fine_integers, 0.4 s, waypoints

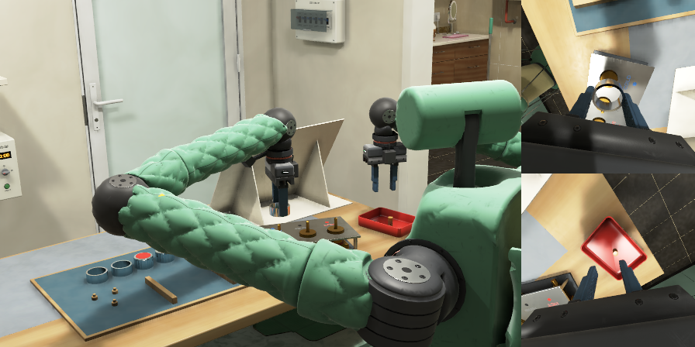R 450 -520 122, 0 0 -100, -71 -71 0, 40. L 570 -172 148, 0 0 -100, 73 -68 0, 50. Camera -335 1214 737, 55 -79 -29, -83 -56 -3
44950,-52018,12152,-29018,12033,-18,3979,57038,-17177,14766,-28779,-12528,49,5030

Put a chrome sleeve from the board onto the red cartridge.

44978,-52006,12143,-29015,12034,-12,3979,47807,-27705,13969,-28813,-12541,88,4031
